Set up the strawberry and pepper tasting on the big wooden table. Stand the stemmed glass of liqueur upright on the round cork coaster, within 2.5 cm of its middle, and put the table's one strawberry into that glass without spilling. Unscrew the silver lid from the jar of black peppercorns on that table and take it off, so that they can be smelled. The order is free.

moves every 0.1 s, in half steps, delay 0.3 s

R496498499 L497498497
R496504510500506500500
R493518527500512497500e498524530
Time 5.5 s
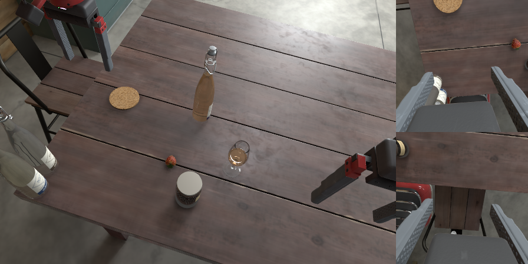C558 R561591280500600500596500472080e533528240 L448603358500600500596500473080e413538324

R487542558501528496500
R477568590501542493500e481552580
R471588616501558493500e474562602 L497498500e504498504
R464598634503566492500e468566619 Le504496501
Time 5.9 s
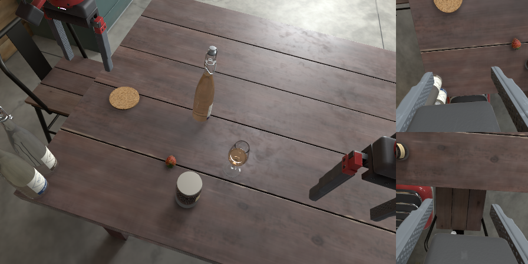C558 R561593283501600500594499467080e532531243 L448603358500600500596500473080e413538324

R461602643504572490500
R454606644507578490500
R450600645509582489500
R442596644510586490500
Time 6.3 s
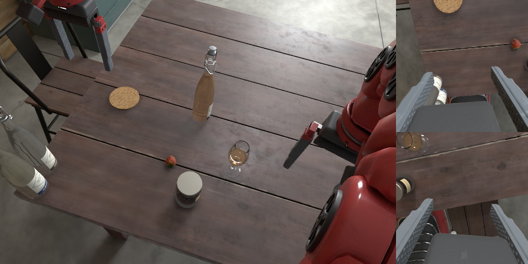C558 R556608302503600500579497439080e529540260 L448603358500600500596500473080e413538324

R433592642513592490500
R421586642514596492500
R403574638516606493500
R386560629518614493500
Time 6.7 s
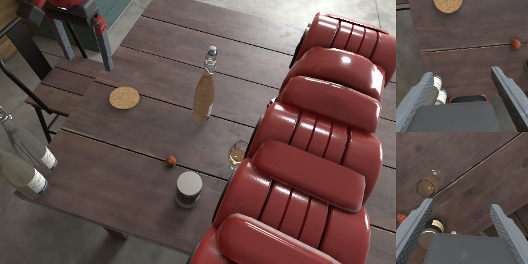C558 R549623325507600501545497411080e521546280 L448603358500600500596500473080e413538324

R369544607520622497500e400540584
R358532581523628500500
R367524550523620503500
R388522520520604506500
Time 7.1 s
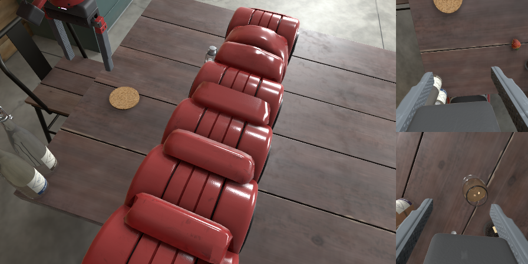C558 R533634345511599503488504401080e508554297 L448603358500600500596500473080e413538324

R411522501518588507500
R427524491517576509500e463558471
R444524485514562509500e469560472
R458522483511550509500e475554474
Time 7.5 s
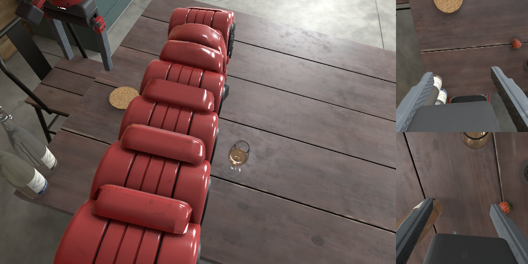C558 R515638351512599507435513425080e497559298 L448603358500600500596500473080e413538324

R468518481507540507500e480538480
R472518480506534506500
R472516480506532506500
R476514481506532506500
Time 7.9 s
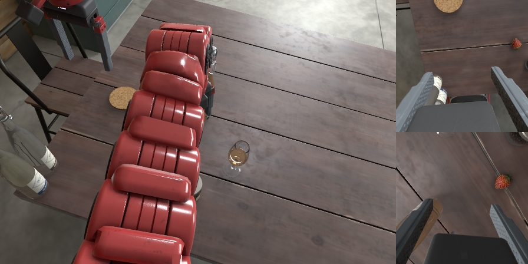C558 R507642349510599510415514449080e492567293 L448603358500600500596500473080e413538324

R473514484507530507500
R472514486507530507500e455550486
R470518481507534507500e424570488
R471526470506540509500e400582489
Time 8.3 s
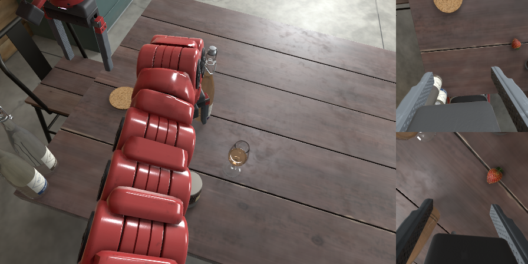C558 R503645346509599511407512465080e490571290 L448603358500600500596500473080e413538324

R469534457506546509500e395574488
R468540450504548510500e404562485
R468540450504550510500e414552487
R468540450506550511500e421548485
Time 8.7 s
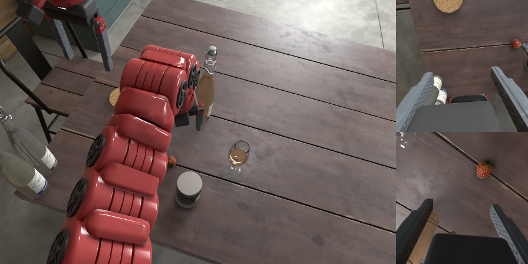C558 R499648344507599514402509484080e477581287 L448603358500600500596500473080e413538324

R468542447506550511500
R473534456503540509500
R483522469501526504500
Re487524498
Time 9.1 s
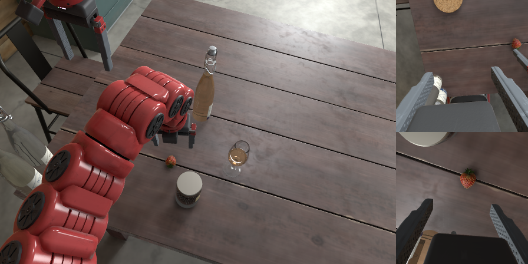C558 R494654337504599516401502511080e464589284 L448603358500600500596500473080e413538324

hold
hold
hold
hold
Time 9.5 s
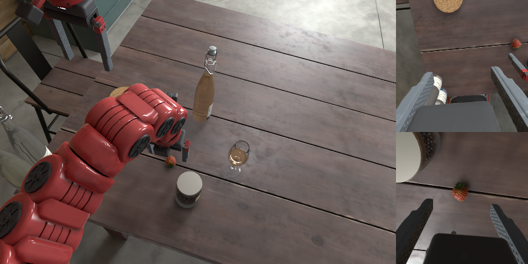C558 R492658333503599516403500523080e459592283 L448603358500600500596500473080e413538324

R499500499500498500480
R500518503501490499500
R504542507503482500500e521536496 Le503500503
R506570511503480500500
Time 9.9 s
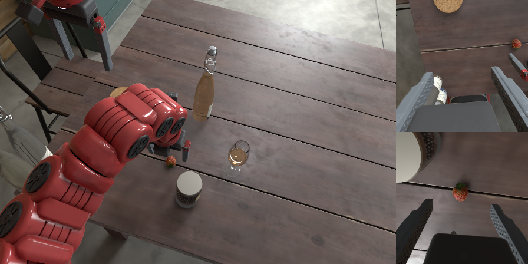C558 R492658333504599516403500522074e459593283 L448603358500600500596500473080e413538324

R506584514503484500500
R503584511
R501570510
R499546504
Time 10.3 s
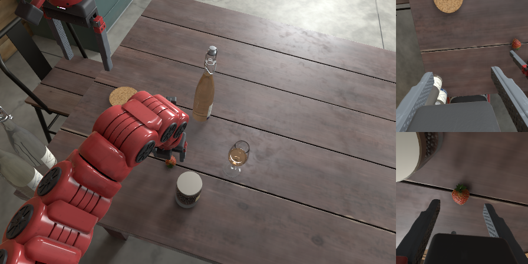C558 R493666335502599517401500513060e463599282 L448603358500600500596500473080e413538324

hold
R500508500
hold
hold
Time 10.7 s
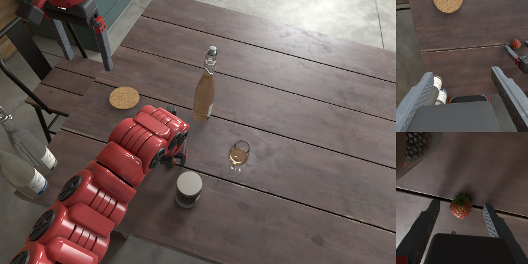C558 R494675336502599517401500512060e466603282 L448603358500600500596500473080e413538324

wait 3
R497496497
R497494497
hold
hold
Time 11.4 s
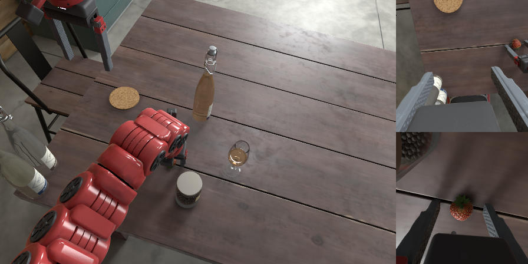C558 R494676336502598518401500512060e466603281 L448603358500600500596500473080e413538324

hold
hold
R499496499500500500467
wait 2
R499498499
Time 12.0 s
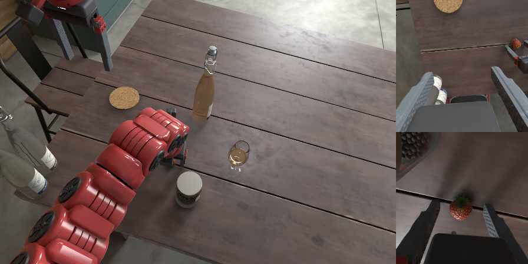C558 R493676336502598518401500512060e466603281 L448603358500600500596500473080e413538324

hold
hold
R500486497501498499500
R501466499
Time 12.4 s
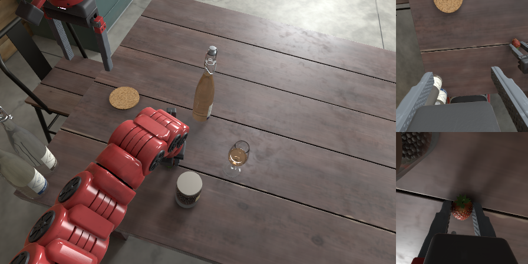C558 R493675336502598518401500512028e466603281 L448603358500600500596500473080e413538324

R516434502504490493500
R540398509511476483500
R575384516519454468500
R610390521524432448500
R630408524525416431500e499500484
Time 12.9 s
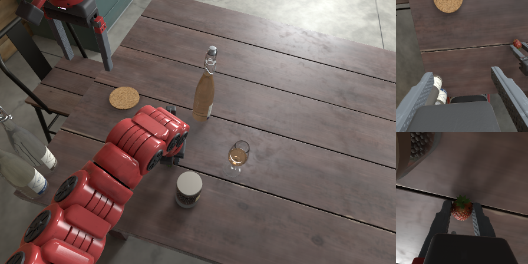C558 R494670336503598519400501510028e464600282 L448603358500600500596500473080e413538324

R634424525523408418500e502518476
R616434523516404411500
R592436522508406405500
R559438517498408401500
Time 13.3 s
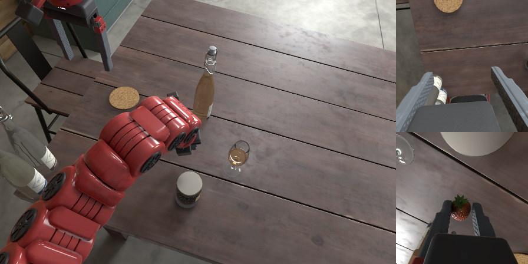C558 R510654340518592535406527477028e463599280 L448603358500600500596500473080e413538324

R532436513492412398500
R514438509482414397500
R508434506475418395500
R513440496467420395500
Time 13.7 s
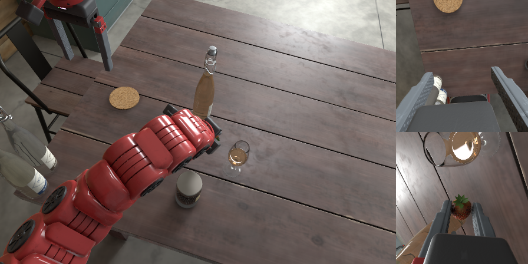C558 R523645343536577553450564441028e460605275 L448603358500600500596500473080e413538324

R526444486460424396500
R547448473451426399500
R568456464446428402500
R577470458445436413500
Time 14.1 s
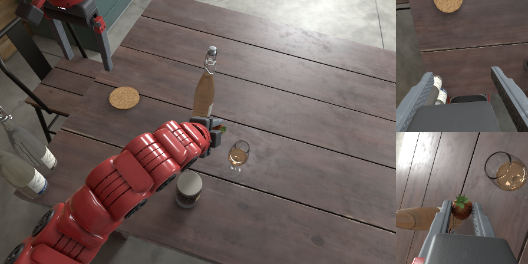C558 R525636343548561563517564425028e459613267 L448603358500600500596500473080e413538324

R570492459452448429500
R550506468464464452500
R527508479
hold
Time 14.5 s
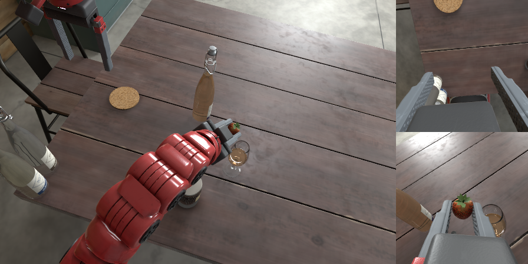C558 R535630338553554566568520429028e474618258 L448603358500600500596500473080e413539324

hold
hold
hold
R500510500
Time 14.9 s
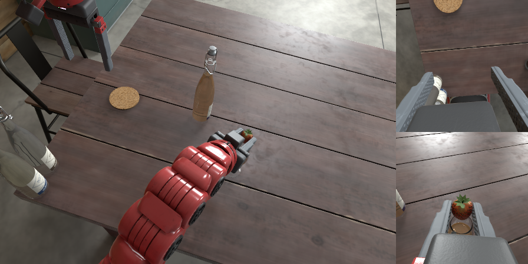C558 R540632335553553566578500437028e479619254 L448603358500600500596500473080e413539324

R501520499
R501534499
R501536499501500499500
R499534499
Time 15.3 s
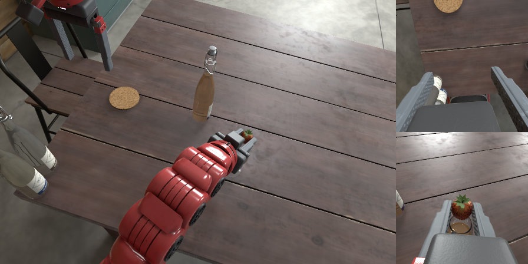C558 R540633335553553566578500437028e478620254 L448603358500600500596500473080e413538324

R497532497
hold
hold
R499502499
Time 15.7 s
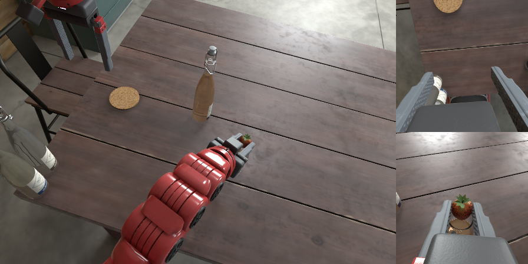C558 R541639335554553566578500437028e478622252 L448603358500600500596500473080e413539324

hold
hold
hold
R499498499500500500517
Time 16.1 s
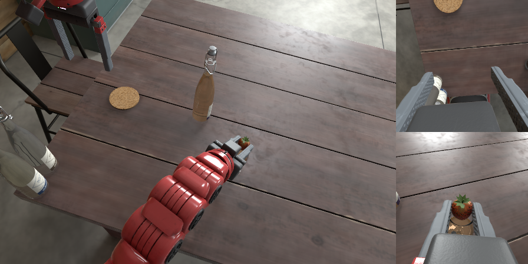C558 R541641335554553566578500437028e477623252 L448603358500600500596500473080e413538324

hold
hold
hold
hold
hold
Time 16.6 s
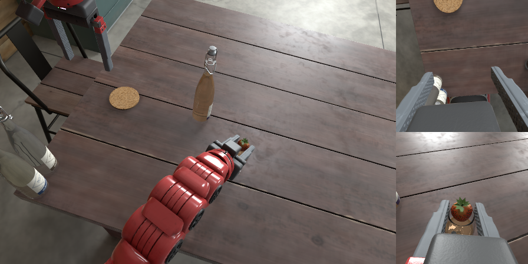C558 R541641335554553566578500437045e477623252 L448603358500600500596500473080e413538324

hold
hold
hold
hold
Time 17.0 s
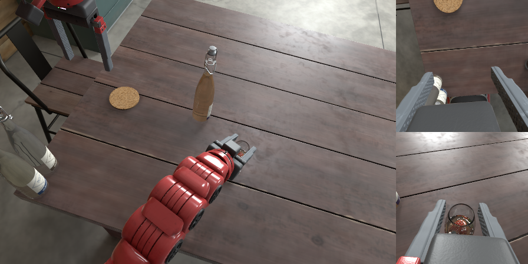C558 R541641335554553566578500437045e477623252 L448603358500600500596500473080e413538324

hold
hold
hold
hold
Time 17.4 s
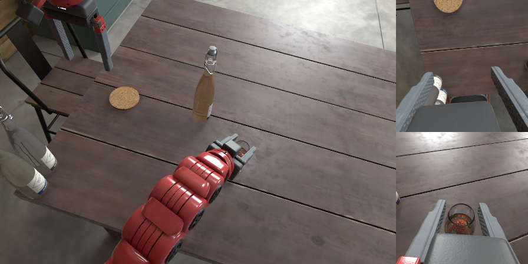C558 R541641335554553566578500437045e477623252 L448603358500600500596500473080e413538324

hold
hold
hold
hold
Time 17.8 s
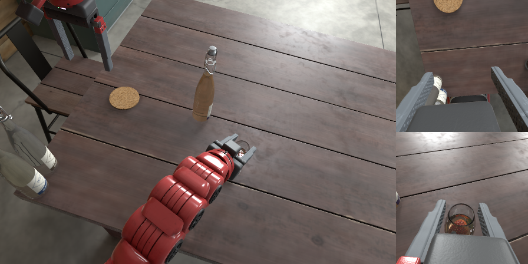C558 R541641335554553566578500437045e477623252 L448603358500600500596500473080e413538324

hold
hold
hold
hold
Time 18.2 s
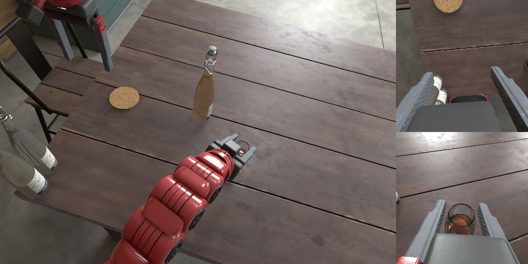C558 R541641335554553566578500437045e477623252 L448603358500600500596500473080e413538324

R490486487500498500535
R485476470500496500500
R482480436496482501500
R482494411494464503500
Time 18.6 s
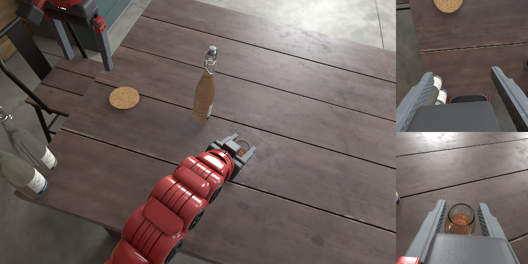C558 R540640335553553566578500437045e477623252 L448603358500600500596500473080e413538324

R478518412494444503500
R475536429496430501500
R483536452501432499500
R497522469506442500500
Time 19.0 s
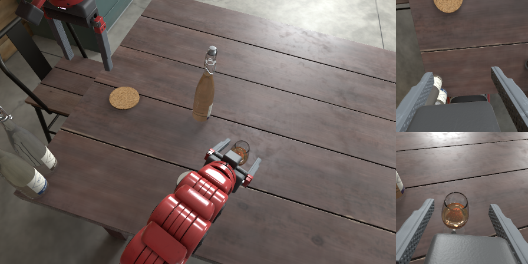C558 R538639324543555571586500448080e481623240 L448603358500600500596500473080e413538324

R506510480506462500500
hold
hold
hold
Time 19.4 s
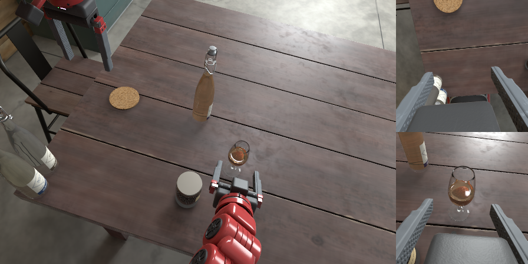C558 R536645319518555582598500479080e492624228 L448603358500600500596500473080e413538324

hold
hold
R503506514
R504518530
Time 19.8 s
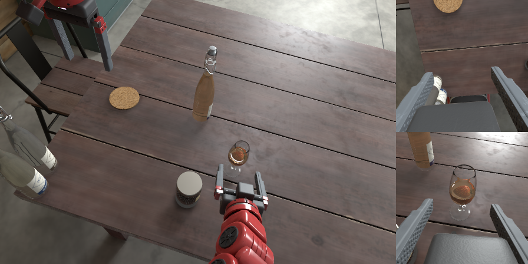C558 R536645318515554583598500482080e494624227 L448603358500600500596500473080e413538324

R508532554
R511542568
R512550578
R511552579
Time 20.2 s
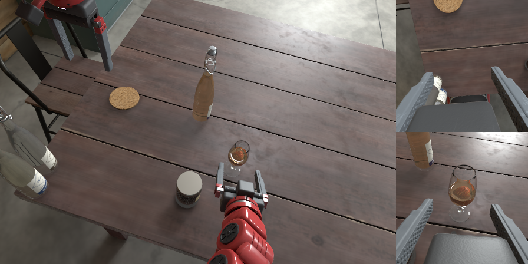C558 R537647322515554583598500482080e495624230 L448603358500600500596500473080e413538324

R509544569
R505534557
R503522534
R500510517
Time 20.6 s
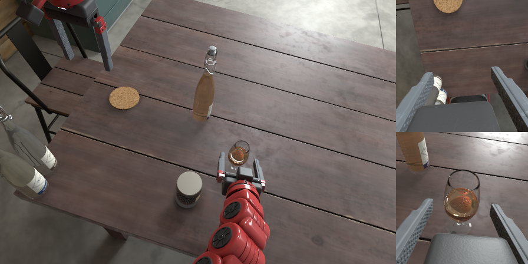C558 R540655334514554583598501483080e497625240 L448603358500600500596500473080e413539324

hold
hold
hold
R499498499500500500471
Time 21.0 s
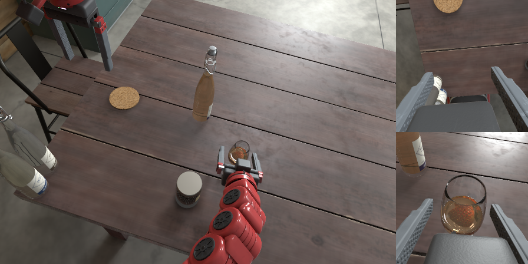C558 R540658339515554583598500482080e497625244 L448603358500600500596500473080e413539324

hold
hold
R499496499
R499494499
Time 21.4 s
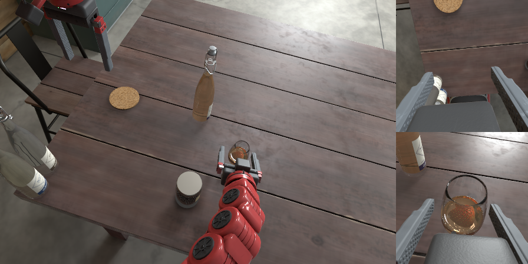C558 R540658339515554583598500482063e497625244 L448603358500600500596500473080e413539324

R497482500
R490468501501500499497
R473446507
R449434514
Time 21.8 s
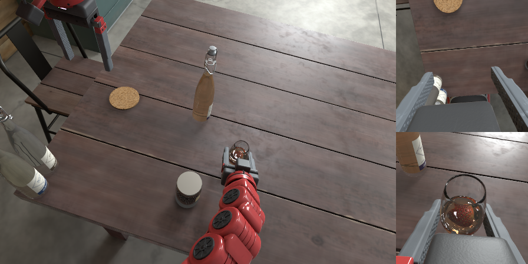C558 R540658339515554583598500482053e497625244 L448603358500600500596500473080e413539324

R423428522500498500500
R402432532
R387446539
R377460543501498501500
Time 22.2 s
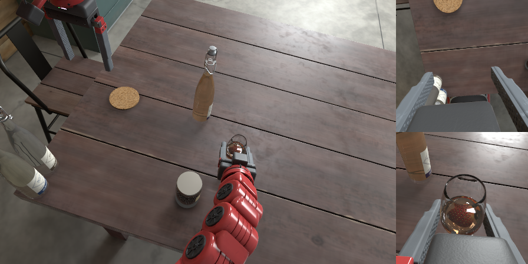C558 R535650340515554583598500482053e494623244 L448603358500600500596500473080e413538324

R375466550
R374476554501496501500
R375484559
R377492560
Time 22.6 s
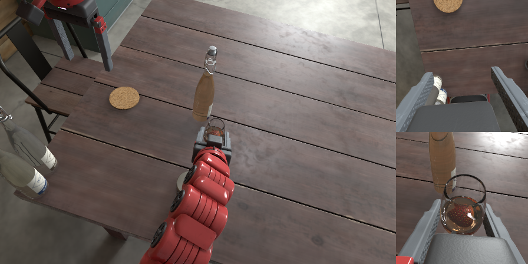C558 R517643346515554583598500482053e484623249 L448603358500600500596500473080e413538324

R378500561500498500500
R377502563
R378506561501498499500
R377506560
